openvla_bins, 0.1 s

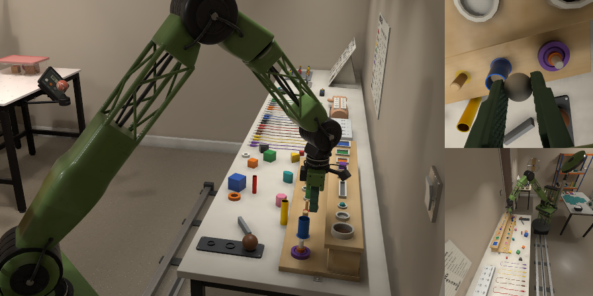R 264 177 1364, 0 92 38, -23 37 -90, 26. Base. Camera 826, 0 -92 -38

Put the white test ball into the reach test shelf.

145 126 126 128 128 128 45 128 128 128
